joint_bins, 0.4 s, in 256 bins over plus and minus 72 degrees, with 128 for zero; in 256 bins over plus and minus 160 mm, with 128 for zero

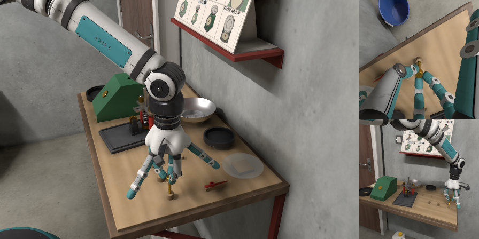R joints 50 76 48 0 56 -134, 517 -544 86, 0 0 -100, 10 99 0, 12, tips 0 -14 148, 113 -37 129, 8 11 148, -9 11 148, -113 -37 129. Torso joints 861. Base. Camera 205 -1087 604, 46 73 -50, 84 -54 -1

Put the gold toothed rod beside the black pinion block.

128 126 130 128 128 128 11 128 146 114 120 131 135 118 114 117 138 115 116 134 130 134 128 128 128 128
